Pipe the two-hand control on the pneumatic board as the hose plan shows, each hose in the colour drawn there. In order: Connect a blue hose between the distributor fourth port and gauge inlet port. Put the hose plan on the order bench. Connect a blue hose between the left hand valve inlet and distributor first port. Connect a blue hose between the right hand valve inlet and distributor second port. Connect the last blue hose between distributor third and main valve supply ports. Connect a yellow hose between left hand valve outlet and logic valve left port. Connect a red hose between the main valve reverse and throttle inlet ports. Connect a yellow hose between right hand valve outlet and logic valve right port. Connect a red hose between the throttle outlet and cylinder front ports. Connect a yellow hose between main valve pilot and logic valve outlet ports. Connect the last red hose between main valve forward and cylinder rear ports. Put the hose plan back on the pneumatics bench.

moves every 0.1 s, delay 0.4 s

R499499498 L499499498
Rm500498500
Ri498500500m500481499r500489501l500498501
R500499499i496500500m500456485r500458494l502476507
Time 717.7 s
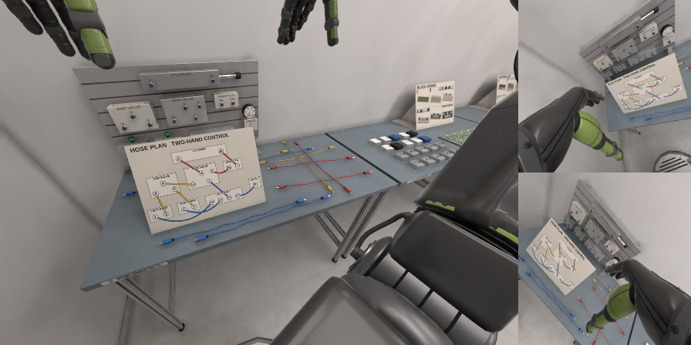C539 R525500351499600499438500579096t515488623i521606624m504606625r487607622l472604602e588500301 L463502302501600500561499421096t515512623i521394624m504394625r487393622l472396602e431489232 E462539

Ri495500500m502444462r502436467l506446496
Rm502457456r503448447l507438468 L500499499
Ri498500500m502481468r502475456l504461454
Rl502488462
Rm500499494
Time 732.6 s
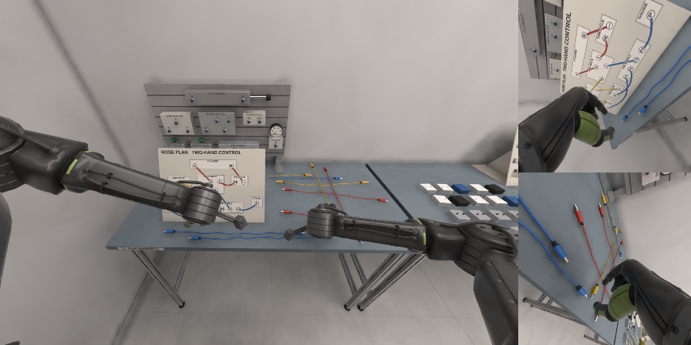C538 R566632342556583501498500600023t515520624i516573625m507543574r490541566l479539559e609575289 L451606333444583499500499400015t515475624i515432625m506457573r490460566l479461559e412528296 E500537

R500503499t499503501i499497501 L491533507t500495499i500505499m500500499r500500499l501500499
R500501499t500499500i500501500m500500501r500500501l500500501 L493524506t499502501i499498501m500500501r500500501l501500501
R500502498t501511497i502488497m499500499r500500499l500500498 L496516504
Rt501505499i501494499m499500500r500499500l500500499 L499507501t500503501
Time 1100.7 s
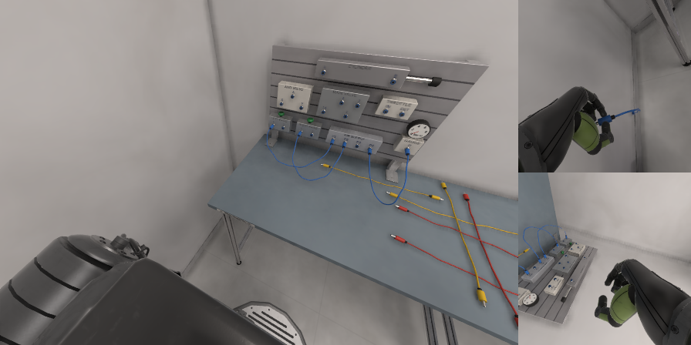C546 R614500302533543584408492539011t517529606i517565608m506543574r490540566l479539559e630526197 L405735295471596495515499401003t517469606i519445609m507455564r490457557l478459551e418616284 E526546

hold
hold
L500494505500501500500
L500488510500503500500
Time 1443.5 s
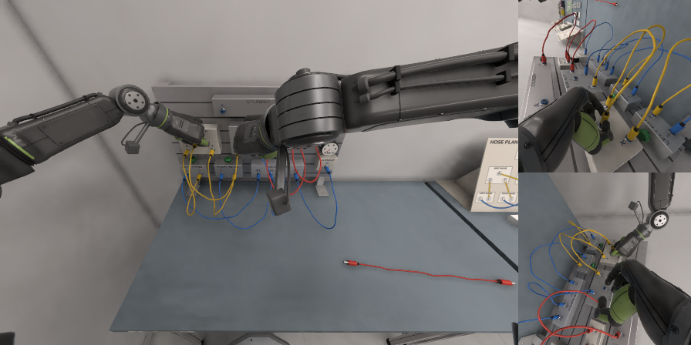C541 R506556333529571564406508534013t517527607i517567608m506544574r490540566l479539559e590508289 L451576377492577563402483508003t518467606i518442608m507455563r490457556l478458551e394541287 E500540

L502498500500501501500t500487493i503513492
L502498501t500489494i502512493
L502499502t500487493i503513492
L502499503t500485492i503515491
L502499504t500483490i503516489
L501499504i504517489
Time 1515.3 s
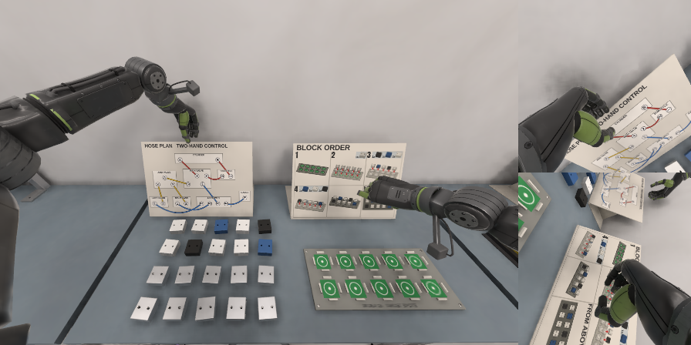C541 R595602341529572563409500542010t517529606i518565608m506543574r490540566l479539560e638556235 L444572384500600490486490401030t515476624i521431625m504431625r488430621l472428609e407532296 E500540

L499501504
L500501504
L500501504
L499500504e507498503
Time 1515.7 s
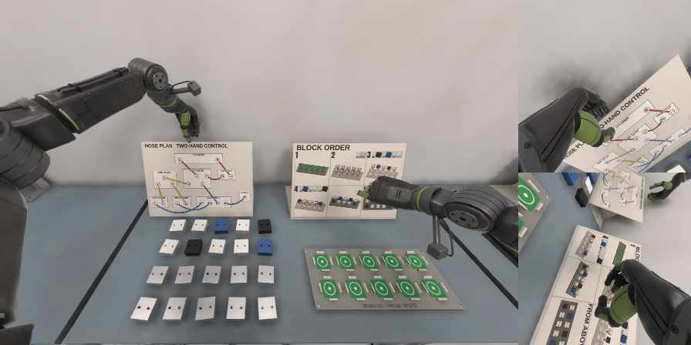C541 R595602341529572563409500542010t517529606i518565608m506543574r490540566l479539560e638556235 L444573387500600490486491401030t515476624i521431625m504431625r488430621l472428609e409533297 E500540

L499500504
L499499498m500498501
Lm500496501e497504500
L498499498
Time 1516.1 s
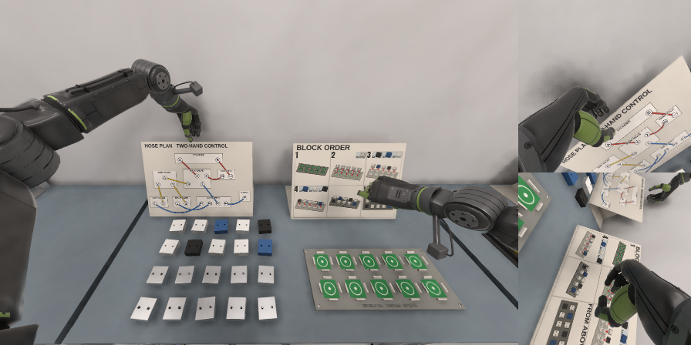C541 R595602341529572563409500542010t517529606i518565608m506543574r490540566l479539560e638556235 L444574389500600490486490401029t515476624i521431625m504432625r488430621l472428609e411534299 E500540

Lm500499500
Lm500499500
hold
L498499499502500500500
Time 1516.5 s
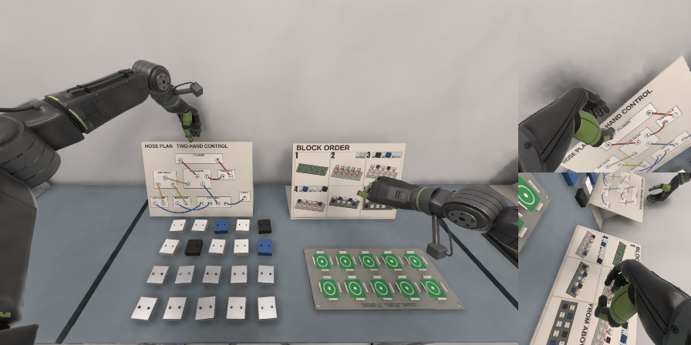C541 R595603341529572563409500542010t517529606i518565608m506543574r490540566l479539560e638556236 L445574389500600491486491401030t515476625i521431625m504431625r488430621l472428609e412534299 E500540

L498499499505500500500
L498500498508500499500
L498502498511500498500
L498504498512500498500
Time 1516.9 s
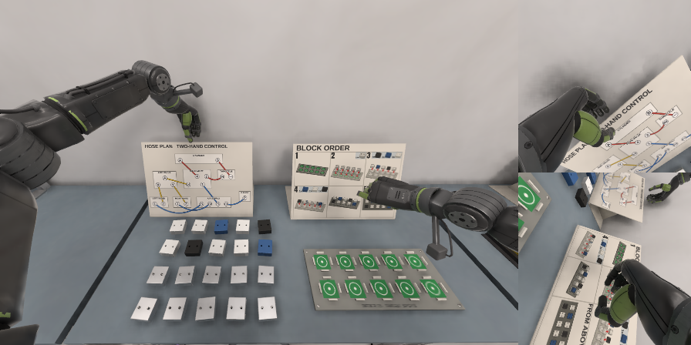C541 R595603341529572563409500542010t517529606i518565608m506543574r490540566l479539560e638556235 L444574389500600491486491401030t515476625i521431625m504430625r488430621l472428609e411534299 E500540

L498504499511500498500
L499504499510500499500
L499504500509500499500
L500503499507501499500
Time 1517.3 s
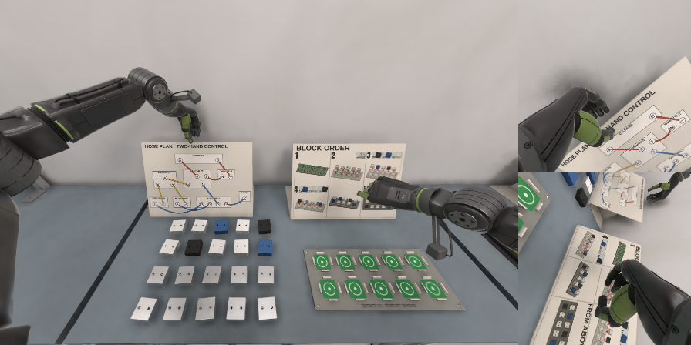C541 R595603341529572563409500542010t517529606i518565608m506543574r490540566l479539560e638556235 L444575389501600502486502401030t515476625i521431625m504430625r488430621l472428609e405535295 E500540

L500503499
L499503499
L499504499
L500505498
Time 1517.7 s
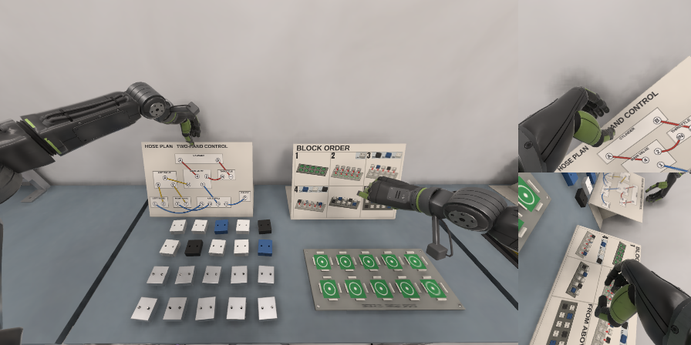C541 R595603341529572563409500542010t517529606i518565608m506543574r490540566l479539560e638556235 L444577390503598518486519403030t515476625i521431625m504430625r488430621l472428609e399538292 E500540

L500506498
L499505499
L499504499e501499500
L499504499
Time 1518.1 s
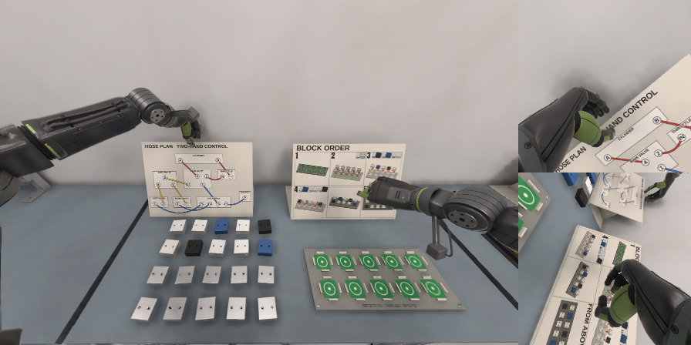C541 R595603341529572563409500542010t517529606i518565608m506543574r490540566l479539560e638556236 L444578390503598520486520403030t515476625i521431625m504430625r488430621l472428609e398539291 E500540

L500504498
L499505498t500499500r500502500l500502500
L499506499498499500500t500494499i500503500m500501500
L499506499496500500500t500498500i500502500m500502500
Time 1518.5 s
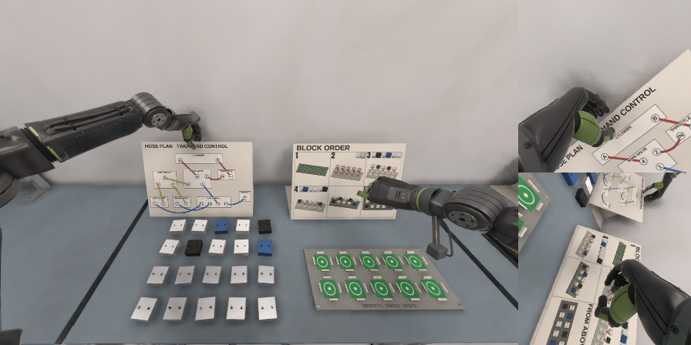C541 R595602341529572563409500542010t517529606i518565608m506543574r490540566l479539560e638556235 L444581390503598520486520403030t515476625i521431625m504430625r488430621l472428609e398540291 E500540

L499504499494500501500t501492498i500504499m500503499r500503500l500503500
L499503499492500501500t500499500i500503500m500504500
L500502499493500501500t501491498i500505499m500502499
Lt501482494i500510497m500504498
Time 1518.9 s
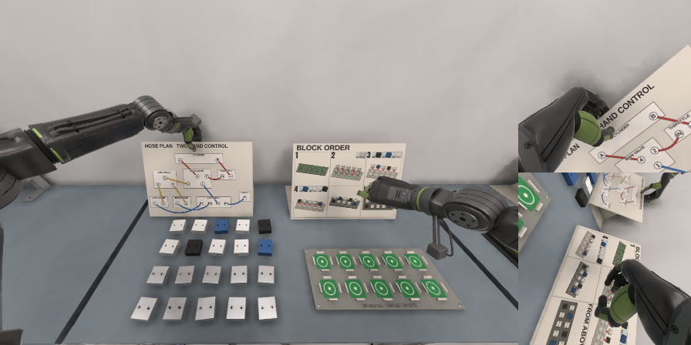C541 R595602341529572563409500542010t517529606i518565608m506543574r490540566l479539560e638556235 L444583390503598519486519403029t515475624i521431625m504430625r488431621l472429609e398540291 E500540

Lt500498500i500501500m500501500
Lt500494499i500503500m500503500
Lt499513504i500494502m500499502
Lt499510502i500496501
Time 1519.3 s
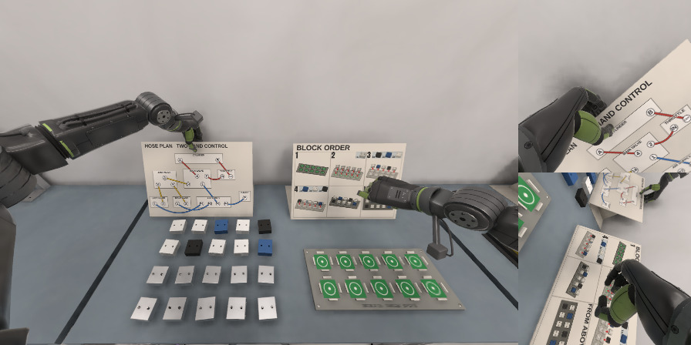C541 R595602341529572563409500542010t517529606i518565608m506543574r490540566l479539560e638556235 L444586390502600508486508401016t516467623i521437625m504434625r488434621l472432609e401540294 E500540

L500499499499500500500t499505502i500500501m500503501r500504500l500504500
L501500499496500500500t500494499i500503500m500501500
L501501499493500500500t500496500i500504500m500505500l501505500
L500501500492500500500t500496500i500505500m500506500r500504500l501506500
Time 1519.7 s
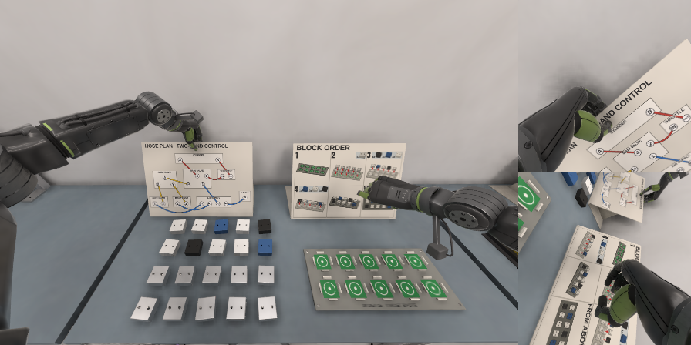C541 R595602341529572563409500542010t517529606i518565608m506543574r490540566l479539560e638556235 L444586390502600508486508401013t515465623i521438625m504436625r488434621l472432609e402540294 E500540

L500501500493500501500i500505500m500505500r500504500
L499500499t500497501i500505500m500506500r500504500l500505500
L499499498499500500500t500497501i500505500m500506500r500505500l500505500
Lt500496500i500501500r500504500l500505500
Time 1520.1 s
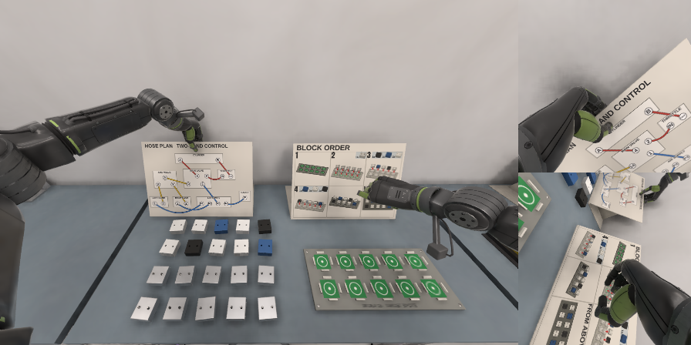C541 R595602341529572563409500542010t517529606i518565608m506543574r490540566l479539560e638556235 L444586389502600501486501401011t515465624i521439625m504439626r488438621l472437609e404540296 E500540

Lt501494498i500504499m500501499r500507500l500506500
Lt502481492i499511495m500503497l500502499
Lt504470485i499517492m500506495l501503499
Lt504467483i499517492m500507496l501503499
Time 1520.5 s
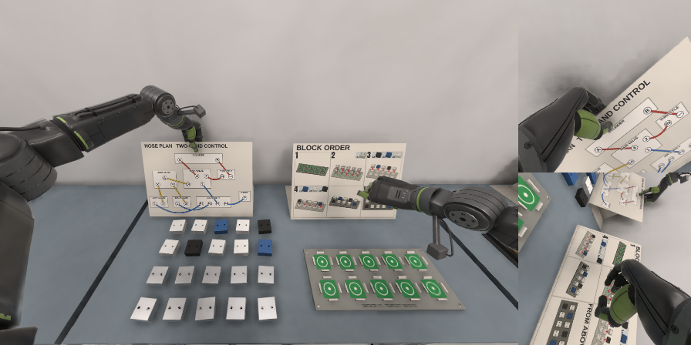C541 R595602341529572563409500542010t517529606i518565608m506543574r490540566l479539560e638556235 L444586389501600496486496401003t515463625i521443626m504446626r488444621l472443609e407540297 E500540

Lr501505498l501502499
Lt502470484i496516493l501503499
hold
hold
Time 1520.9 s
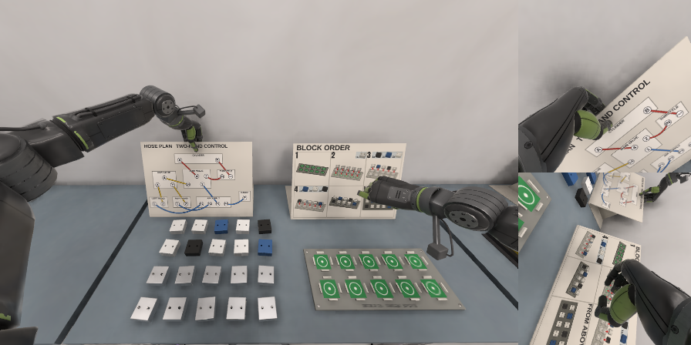C541 R595602341529572563409500542010t517529606i518565608m506543574r490540566l479539560e638556235 L444587389501600495486496401000t516461624i522446625m504448624r488448622l472445609e407540298 E500540

L500496492503493500500
L500493485504487501500e491487491
L500491481502489501500t502471485r500506497l503504499
L501489480499495500500
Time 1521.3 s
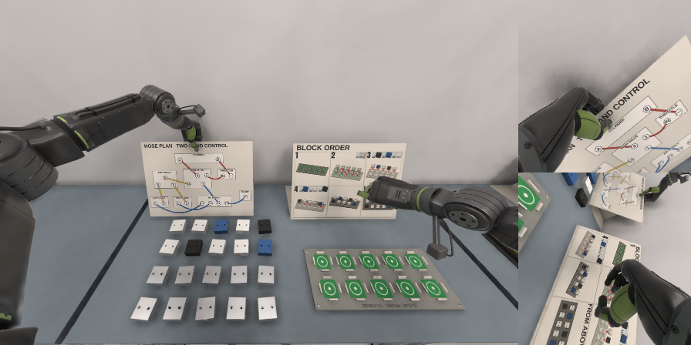C541 R595602341529572563409500542010t517529606i518565608m506543574r490540566l479539560e638556235 L444587389501600495486495401000t516459623i519446625m504448624r488449622l472445609e407540298 E500540

L501489479497498500500
L502488479497499500500
L502490478497499500500
L502491478496499500500t502471486m501507497r502506497l500502499
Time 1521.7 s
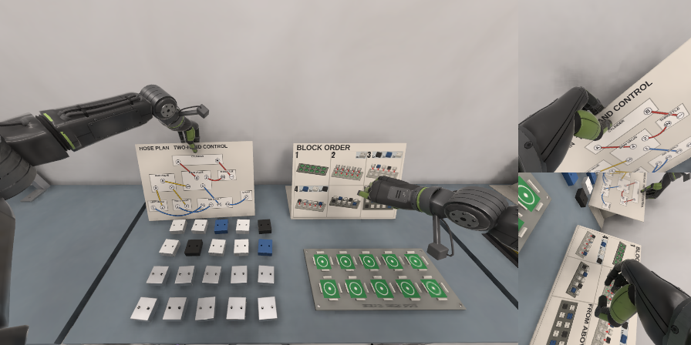C541 R595602341529572563409500542010t517529606i518565608m506543574r490540566l479539560e638556235 L445584383500600497498497400000t515460623i518447624m504448624r487448622l472445610e404536295 E500540

L501493482
L501494487498500500500
L500494492
L499492496
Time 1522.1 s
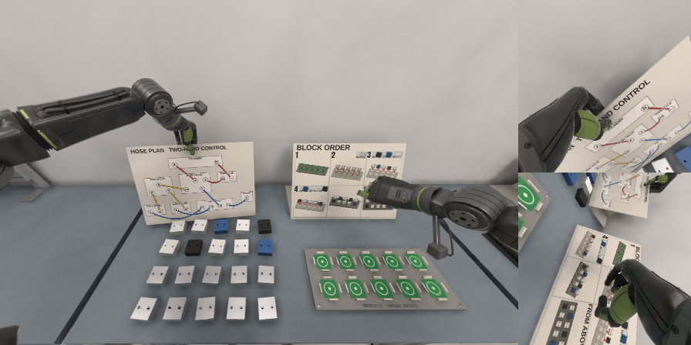C541 R595602341529572563409500542010t517529606i518565608m506543574r490540566l479539560e638556235 L446581375501600493498493400000t515459623i518447625m504448624r487450621l473447609e401534291 E500540

L499489498t501472486r501504498
L499487499
L500484499e504491500
L499482498
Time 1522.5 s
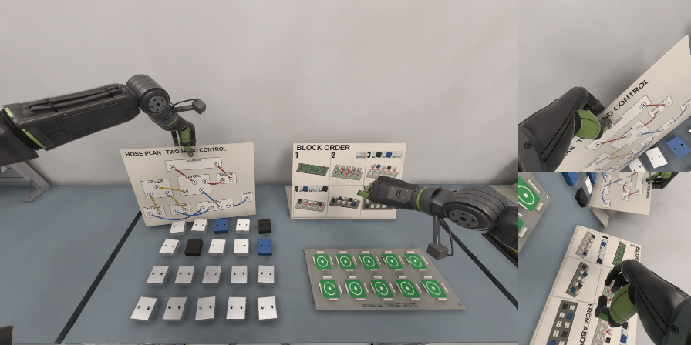C541 R595602341529572563409500542010t517529606i518565608m506543574r490540566l479539560e638556235 L446579370501599489499489401000t516459623i518446625m504448624r488450621l473449608e399533289 E500540

L499481498
L500482498
L500482498t500473486i502517492
L499483498
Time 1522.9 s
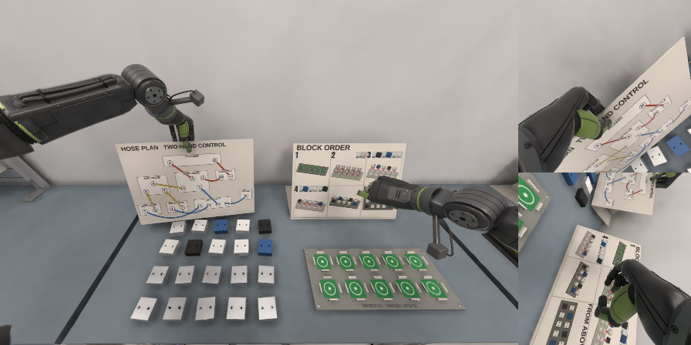C541 R595602341529572563409500542010t517529606i518565608m506543574r490540566l479539560e638556235 L446575370501599489498489401000t516459623i518446625m504448624r488450621l473449608e399530289 E500540

L499486498
L500489498
hold
L499496499
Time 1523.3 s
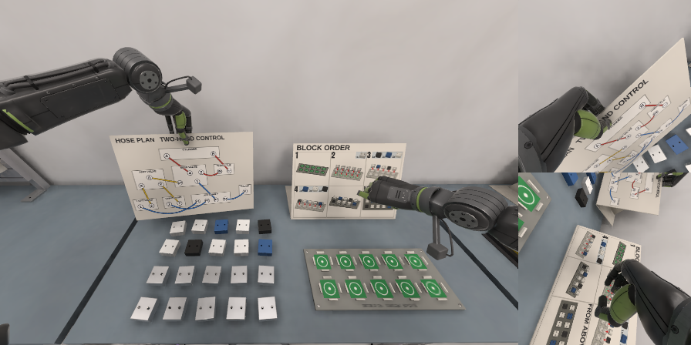C541 R595602341529572563409500542010t517529606i518565608m506543574r490540566l479539560e638556235 L446567369501599489499489401000t515459623i518446625m504448624r488450621l473449608e400528289 E500540

hold
hold
L499498494500501500500t499473486i502518492r500503498
L499498488500502500500
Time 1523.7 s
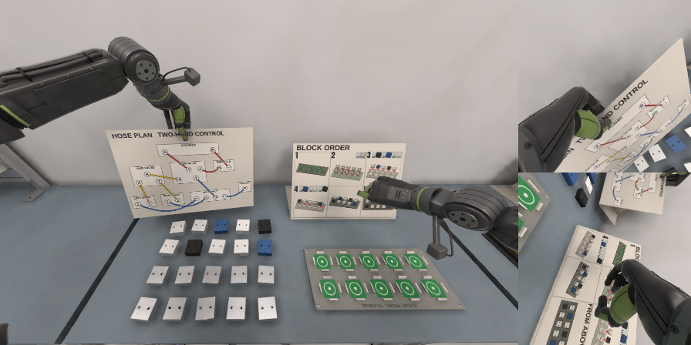C541 R595602341529572563409500542010t517529606i518565608m506543574r490540566l479539560e638556235 L447564369501599489499489401000t515459623i517446625m504448624r488451621l473449608e401526289 E500540

L498498482499503500500i501517492
L498498478499504500500i496512495
L498498475499504500500t498471485i495507497e488499487
L498497473499505500500
L498497472498505500500i497512495
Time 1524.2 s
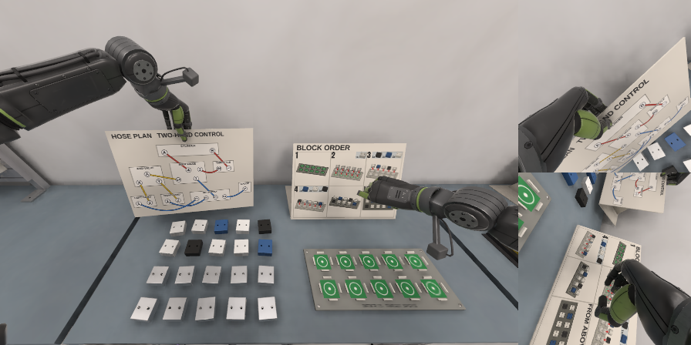C541 R595602341529572563409500542010t517529606i518565608m506543574r490540566l479539560e638556235 L446564367500599489497489401000t516459623i524447625m504448624r488450621l473449608e399526287 E500540

L498497472498505500500t500472486i498517493m501508496r500503499
L498497473499505500500i498519492
L498497473499505500500
L498498473498505499500i496516492
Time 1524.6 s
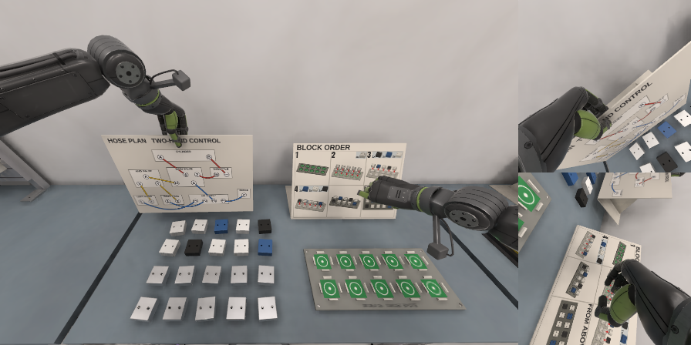C541 R595602341529572563409500542010t517529606i518565608m506543574r490540566l479539560e638556235 L446563357499599488491488401000t515459623i522446625m504448624r488450621l473449608e394526282 E500540

L498498473498505500500t499471486i495513494r501506497e489501486
L498497474499505500500
L498497477499504500500
L499499482499503500500i497515493
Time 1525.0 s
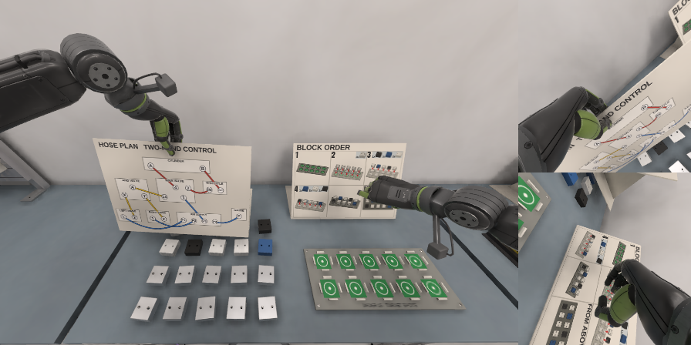C541 R595602341529572563409500542010t517529606i518565608m506543574r490540566l479539560e638556236 L445563346498599486484486402000t515460623i525447625m505448625r487449621l472448609e388528276 E500540

L500498488499502500500i498517492r501504498
L500498494
Li500520491r501502499
L500498499500501500500
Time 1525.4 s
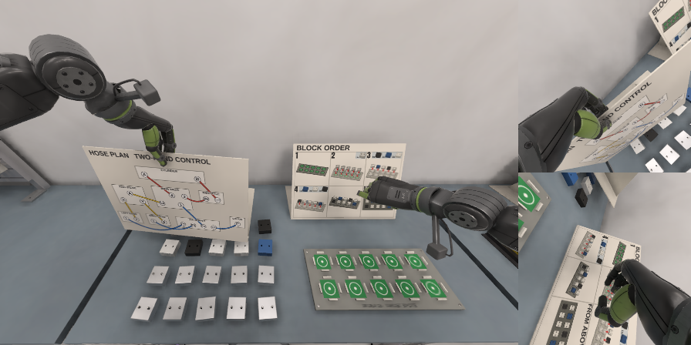C541 R595602341529572563409500542010t517529606i518565608m506543574r490540566l479539560e638556236 L445563335498599485477484404000t515459624i522446625m505448625r487450621l473449608e384530270 E500540

L499498499i497518492
Li496515493r501505498
Lt501470485i495512495
B497504500
